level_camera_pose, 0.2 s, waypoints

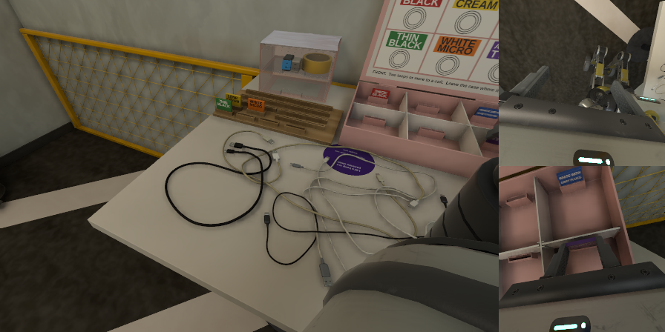R 592 316 450, 27 76 58, 90 0 -43, 49. L -377 -46 -147, 0 100 0, 77 0 64, 110. Base. Head -40 42. Camera 366, 0 67 74, 100 0 0
R648579362527576558590500457049 L406488213500600500577500564110 B500500500 E500500

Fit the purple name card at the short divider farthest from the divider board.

R648581362528577558590500457039
